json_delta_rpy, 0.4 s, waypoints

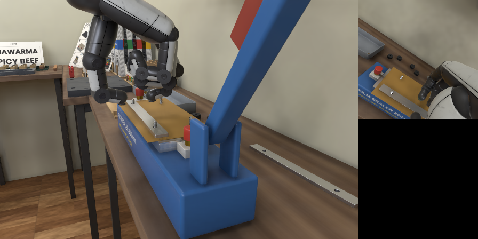R 511 -94 95, 0 7 -100, 100 0 0, 15, tips 24 41 155, 24 93 156, 9 62 105, -14 57 94, -30 56 84. Base. Camera 411 -507 205, 37 88 -31, 92 -39 0

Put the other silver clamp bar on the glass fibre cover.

{"arm": {"position": {"x": 128.0, "y": -87.6, "z": 11.5}, "rotation": {"roll": -3.1, "pitch": -0.1, "yaw": 1.6}, "thumb": {"thumb_x": 0.1, "thumb_y": 0.0, "thumb_z": 0.0}, "index": {"index_x": -0.3, "index_y": 0.5, "index_z": 0.5}, "middle": {"middle_x": -0.1, "middle_y": 0.2, "middle_z": -0.1}, "ring": {"ring_x": -0.1, "ring_y": 0.1, "ring_z": 0.1}, "little": {"little_x": 0.3, "little_y": 0.0, "little_z": 0.1}}, "base": {"forward": 0.0, "left": -0.1, "turn_left": 0.0}}
